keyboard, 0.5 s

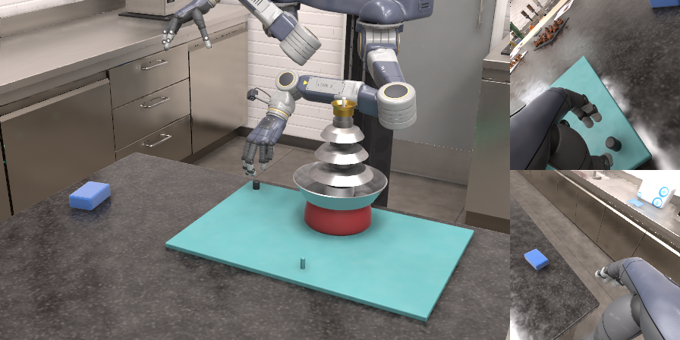R -190 442 1951, 3 91 -42, -100 0 -7, 96, tips 15 -12 123, 21 106 124, 4 106 125, -13 107 122, -28 104 102. L 7 706 1683, -6 99 -9, 55 11 83, 44, tips 15 -17 124, 23 -76 125, 6 -76 125, -9 -40 66, -21 -39 60. Base. Camera 776, 0 39 92, 100 0 0

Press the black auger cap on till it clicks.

L> a1 f34 s2 x17 thumb 0 -11 0 index 0 9 0 middle 0 9 0
